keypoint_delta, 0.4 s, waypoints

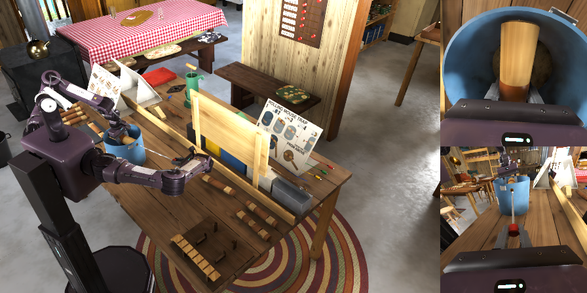R -252 1186 1351, -81 30 50, 53 0 85, 21. L -576 1207 1555, 9 98 15, -53 17 -83, 48. Base. Camera 1339, -1 63 78, 100 1 0

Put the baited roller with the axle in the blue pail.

R366499580513500518491500483 L500499501504499507494502491 B500500500
